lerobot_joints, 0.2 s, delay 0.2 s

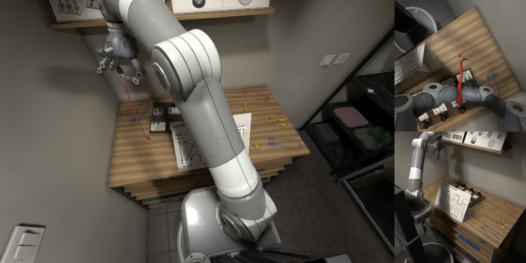R joints -32 32 -7 58 -26 116 -68, 579 324 472, -15 10 -98, 56 83 0, 3, tips 0 -15 157, 30 128 154, 0 12 159, -30 126 156. Torso joints 838. Base. Head -9 55. Camera 11 145 876, 56 -9 -82, -16 -99 0
{"j1.pos": -31.9, "j2.pos": 32.4, "j3.pos": -7.0, "j4.pos": 58.4, "j5.pos": -26.2, "j6.pos": 116.0, "j7.pos": -68.4, "grip.pos": 2, "thumb_x.pos": 0.0, "thumb_y.pos": -15.1, "thumb_z.pos": 157.0, "index_x.pos": 30.3, "index_y.pos": 127.8, "index_z.pos": 154.0, "middle_x.pos": 0.0, "middle_y.pos": 11.7, "middle_z.pos": 159.4, "ring_x.pos": -30.3, "ring_y.pos": 125.6, "ring_z.pos": 155.9, "t1.pos": 837.6, "forward.pos": 0.0, "left.pos": 0.0, "turn_left.pos": 0.0, "pan.pos": -9.3, "tilt.pos": 55.1}

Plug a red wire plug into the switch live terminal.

{"j1.pos": -34.0, "j2.pos": 30.8, "j3.pos": -6.5, "j4.pos": 64.1, "j5.pos": -23.1, "j6.pos": 109.5, "j7.pos": -63.6, "grip.pos": 0, "thumb_x.pos": 0.0, "thumb_y.pos": -7.0, "thumb_z.pos": 151.9, "index_x.pos": 30.3, "index_y.pos": 128.4, "index_z.pos": 153.4, "middle_x.pos": 0.0, "middle_y.pos": -1.3, "middle_z.pos": 152.3, "ring_x.pos": -30.3, "ring_y.pos": 125.7, "ring_z.pos": 155.8, "t1.pos": 837.6, "forward.pos": 0.0, "left.pos": 0.0, "turn_left.pos": 0.0, "pan.pos": -9.3, "tilt.pos": 55.1}
